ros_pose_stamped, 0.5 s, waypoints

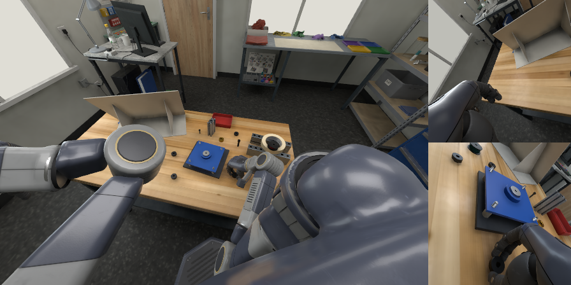R 338 -285 816, -1 -1 -100, 98 22 -1, 21, tips 14 26 124, 24 62 125, 6 64 124, -10 43 55, -22 42 50. L 468 267 1116, 0 0 -100, -100 2 0, 90, tips 15 7 124, 23 -96 126, 6 -100 125, -10 -40 67, -21 -39 60. Base. Head -30 50. Camera 100 -38 1438, 56 -32 -76, -50 -87 0
right_pose: {position: {x: 0.3382, y: -0.2849, z: 0.8157}, orientation: {x: -0.626, y: -0.780, z: 0.005, w: 0.000}}
right_gripper: {position: 0.0214}
right_thumb: {thumb_x: 0.0141, thumb_y: 0.0264, thumb_z: 0.1240}
right_index: {index_x: 0.0241, index_y: 0.0620, index_z: 0.1252}
right_middle: {middle_x: 0.0058, middle_y: 0.0635, middle_z: 0.1241}
right_ring: {ring_x: -0.0101, ring_y: 0.0433, ring_z: 0.0553}
right_little: {little_x: -0.0218, little_y: 0.0423, little_z: 0.0504}
left_pose: {position: {x: 0.4676, y: 0.2668, z: 1.1163}, orientation: {x: 0.701, y: -0.713, z: -0.001, w: 0.001}}
left_gripper: {position: 0.0896}
left_thumb: {thumb_x: 0.0151, thumb_y: 0.0065, thumb_z: 0.1242}
left_index: {index_x: 0.0231, index_y: -0.0961, index_z: 0.1256}
left_middle: {middle_x: 0.0059, middle_y: -0.1000, middle_z: 0.1253}
left_ring: {ring_x: -0.0098, ring_y: -0.0400, ring_z: 0.0668}
left_little: {little_x: -0.0214, little_y: -0.0391, little_z: 0.0597}
base: {forward: 0.0000, left: 0.0000, turn_left: 0.000}
head: {pan: -0.518, tilt: 0.866}

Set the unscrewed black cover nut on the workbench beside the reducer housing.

right_pose: {position: {x: 0.3372, y: -0.2862, z: 0.8434}, orientation: {x: -0.624, y: -0.781, z: 0.001, w: 0.001}}
right_gripper: {position: 0.0473}
right_thumb: {thumb_x: 0.0149, thumb_y: 0.0113, thumb_z: 0.1241}
right_index: {index_x: 0.0240, index_y: 0.0808, index_z: 0.1253}
right_middle: {middle_x: 0.0058, middle_y: 0.0796, middle_z: 0.1252}
right_ring: {ring_x: -0.0101, ring_y: 0.0413, ring_z: 0.0593}
right_little: {little_x: -0.0218, little_y: 0.0403, little_z: 0.0544}
left_pose: {position: {x: 0.4711, y: 0.1726, z: 1.0752}, orientation: {x: 0.648, y: -0.762, z: 0.002, w: 0.000}}
left_gripper: {position: 0.0716}
left_thumb: {thumb_x: 0.0152, thumb_y: -0.0026, thumb_z: 0.1243}
left_index: {index_x: 0.0232, index_y: -0.0905, index_z: 0.1253}
left_middle: {middle_x: 0.0059, middle_y: -0.0927, middle_z: 0.1253}
left_ring: {ring_x: -0.0098, ring_y: -0.0402, ring_z: 0.0658}
left_little: {little_x: -0.0212, little_y: -0.0391, little_z: 0.0593}
base: {forward: 0.0002, left: -0.0004, turn_left: 0.000}
head: {pan: -0.514, tilt: 0.864}
